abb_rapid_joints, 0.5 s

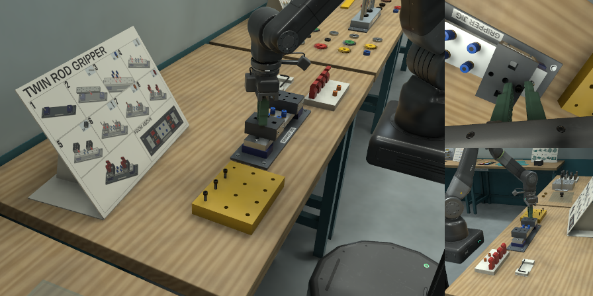R joints -46 35 98 0 47 -166, 410 273 96, 0 0 -100, -54 84 0, 15. Torso joints 501. Base. Camera 53 1173 616, 39 -75 -53, -88 -47 1
MoveAbsJ [-46.4,35.2,97.6,-0.1,47.2,-166.2], vmax, fine, tool0;
g_MoveTo 14.9;
Set_torso [500.8];
Set_base [0.0,0.0,0.0];

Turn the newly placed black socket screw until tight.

MoveAbsJ [-46.3,35.2,97.5,-0.1,47.4,-166.3], vmax, fine, tool0;
g_MoveTo 0.0;
Set_base [0.0,-0.2,0.0];
